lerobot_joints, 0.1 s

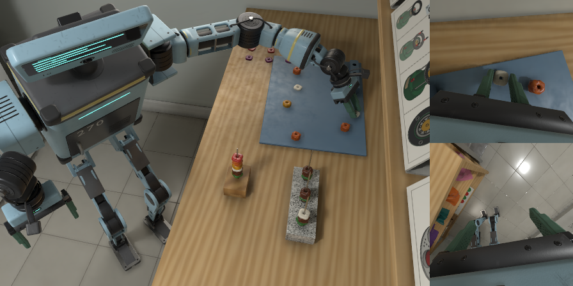R joints 4 133 39 113 128 -81 43, 432 -291 243, 0 0 -100, 0 -100 0, 110. L joints 111 79 -93 58 -81 45 -8, 547 744 34, 55 16 -82, 27 -96 0, 32. Torso joints 381. Base. Camera 1048 -246 1055, -53 38 -76, 62 78 -4
{"right_j1.pos": 3.8, "right_j2.pos": 132.8, "right_j3.pos": 39.1, "right_j4.pos": 112.5, "right_j5.pos": 127.5, "right_j6.pos": -81.2, "right_j7.pos": 43.2, "right_grip.pos": 100, "left_j1.pos": 110.8, "left_j2.pos": 78.8, "left_j3.pos": -93.2, "left_j4.pos": 57.7, "left_j5.pos": -80.6, "left_j6.pos": 44.9, "left_j7.pos": -8.2, "left_grip.pos": 29, "t1.pos": 381.3, "forward.pos": 0.0, "left.pos": 0.0, "turn_left.pos": 0.0}

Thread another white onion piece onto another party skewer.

{"right_j1.pos": 3.8, "right_j2.pos": 132.8, "right_j3.pos": 39.1, "right_j4.pos": 112.5, "right_j5.pos": 127.5, "right_j6.pos": -81.2, "right_j7.pos": 43.2, "right_grip.pos": 100, "left_j1.pos": 114.8, "left_j2.pos": 80.1, "left_j3.pos": -91.5, "left_j4.pos": 60.9, "left_j5.pos": -85.7, "left_j6.pos": 49.9, "left_j7.pos": -4.0, "left_grip.pos": 22, "t1.pos": 381.3, "forward.pos": 0.0, "left.pos": 0.1, "turn_left.pos": 0.0}
